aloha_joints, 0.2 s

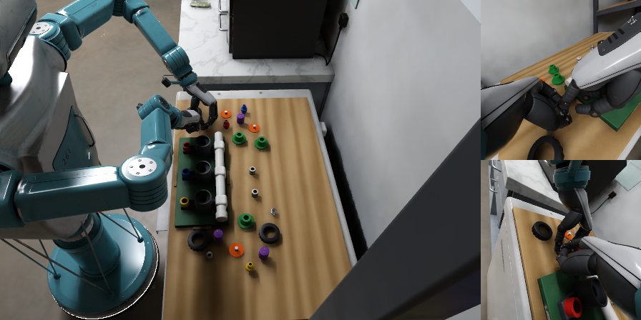R joints 94 -4 -104 93 -132 62 -107, 432 159 36, 1 0 -100, 78 63 1, 0, tips 32 78 94, 29 110 121, 5 40 64. L joints 101 68 -117 116 67 -24 53, 475 212 36, -10 -41 -91, -97 25 0, 12, tips 15 -32 124, 21 -60 125, 4 -57 126. Torso joints 277. Base. Camera 526 -589 900, 6 60 -80, 100 -6 3
[1.758, 1.179, -2.038, 2.027, 1.177, -0.426, 0.932, 0.12, 0.015, -0.032, 0.124, 0.021, -0.060, 0.125, 0.004, -0.057, 0.126, 1.645, -0.072, -1.810, 1.629, -2.304, 1.076, -1.863, 0.00, 0.032, 0.078, 0.094, 0.029, 0.110, 0.121, 0.005, 0.040, 0.064, 0.277, 0.000, 0.000, 0.000]

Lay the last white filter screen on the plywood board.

[1.753, 1.176, -2.039, 2.023, 1.175, -0.422, 0.933, 0.00, 0.017, -0.049, 0.119, 0.020, -0.050, 0.122, 0.005, -0.053, 0.123, 1.621, -0.070, -1.788, 1.622, -2.307, 1.095, -1.888, 0.00, 0.032, 0.078, 0.094, 0.029, 0.108, 0.123, 0.005, 0.040, 0.064, 0.278, 0.000, 0.000, 0.000]
